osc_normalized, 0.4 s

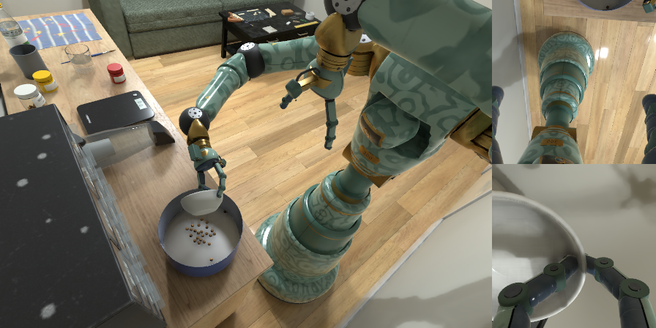R 480 -90 1025, 26 95 -18, -69 31 65, 0, tips 0 -2 95, 0 6 97. L 356 -44 1193, 0 0 -100, 0 -100 0, 83, tips 0 50 96, 0 -49 97. Camera 615 112 1436, -43 -44 -78, -81 58 12

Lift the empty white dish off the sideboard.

[-0.019, -0.152, -0.020, -0.432, 0.134, 0.023, 1.00, 0.000, 0.000, 0.006, 0.000, 0.000, 0.000, 0.000, 0.000, 0.000, 0.000, 0.000, 0.000, -1.00, 0.000, 0.000, 0.000, 0.000, 0.000, 0.000]
